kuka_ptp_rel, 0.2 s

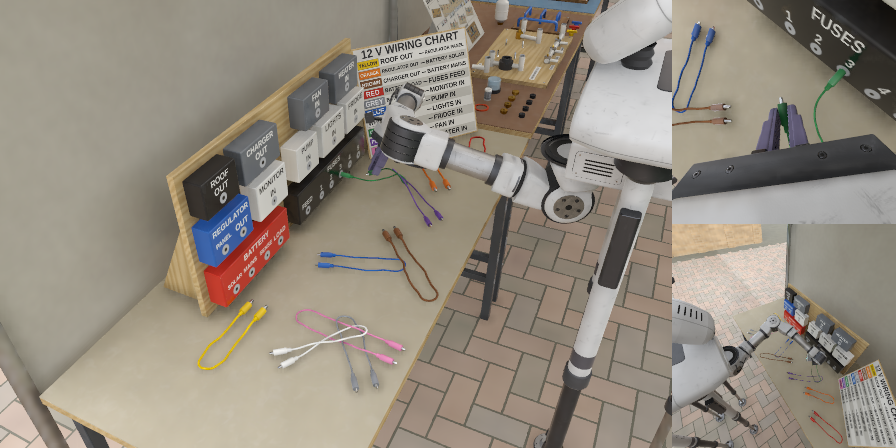R joints -19 107 101 98 97 96 50, 765 -160 117, 29 41 -87, 80 -59 -1, 12. Torso joints 655. Base. Camera 145 1166 1051, 39 -69 -61, -88 -46 -4

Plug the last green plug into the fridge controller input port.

PTP_REL {A1 0.33, A2 1.14, A3 -1.24, A4 1.31, A5 0.51, A6 -1.25, A7 4.66}
GRIP(0.2)
